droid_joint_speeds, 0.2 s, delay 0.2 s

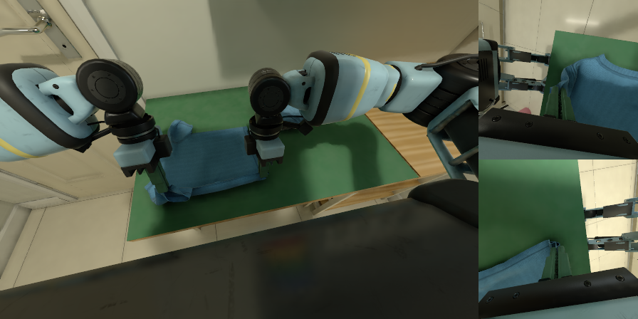R joints 119 34 -91 114 103 -91 -10, 392 -116 46, -31 1 -95, -95 0 31, 2. L joints 116 35 -80 111 111 -103 -10, 382 128 93, -43 0 -90, 90 0 -43, 3. Torso joints 305. Base. Camera 212 -14 430, 51 -11 -85, -20 -98 0

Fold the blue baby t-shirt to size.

[-0.05, -0.10, 0.01, -0.34, 0.18, -0.12, -0.22, 0.96, 0.08, -0.16, -0.15, -0.49, 0.06, -0.06, -0.33, 0.96, 0.000, 0.000, 0.000, 0.00]
